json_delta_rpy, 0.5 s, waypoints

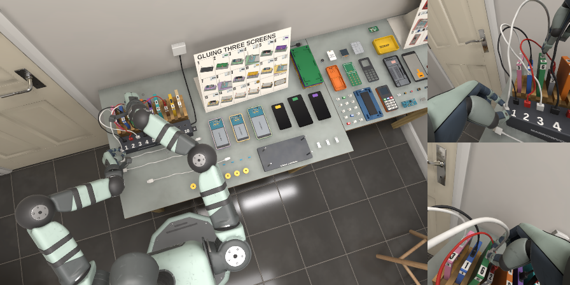R 687 25 195, 7 37 -93, 99 -14 2, 1, tips 12 28 104, 16 47 105, 5 38 53, -8 36 47. L 536 101 126, 44 -44 -79, -70 -71 0, 5, tips 13 -27 104, 14 -51 105, 5 -38 52, -8 -36 47. Base. Camera 181 -162 1253, 25 -10 -96, -28 -96 2

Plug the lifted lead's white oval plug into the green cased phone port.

{"right": {"position": {"x": 0.4, "y": -0.1, "z": -1.8}, "rotation": {"roll": -0.1, "pitch": 0.1, "yaw": 0.0}, "grip": 0.00, "thumb": {"thumb_x": 2.0, "thumb_y": 11.0, "thumb_z": -3.0}, "index": {"index_x": 0.0, "index_y": -11.0, "index_z": -4.0}, "middle": {"middle_x": 0.0, "middle_y": 0.0, "middle_z": -0.1}, "ring": {"ring_x": 0.0, "ring_y": 0.1, "ring_z": 0.0}}, "left": {"position": {"x": 0.3, "y": 0.0, "z": -0.1}, "grip": 0.00, "thumb": {"thumb_x": 1.2, "thumb_y": -10.2, "thumb_z": -3.1}, "index": {"index_x": 0.8, "index_y": 10.0, "index_z": -3.2}, "ring": {"ring_x": 0.0, "ring_y": 0.4, "ring_z": 0.3}}}
